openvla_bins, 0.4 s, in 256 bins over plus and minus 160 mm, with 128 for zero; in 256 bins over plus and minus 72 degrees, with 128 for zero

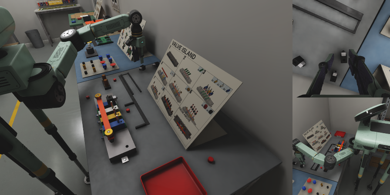R -47 -247 962, 5 78 63, -71 -41 57, 42. Base. Camera 517, -6 -77 -64

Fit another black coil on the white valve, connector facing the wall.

141 133 162 128 125 124 88 128 128 128
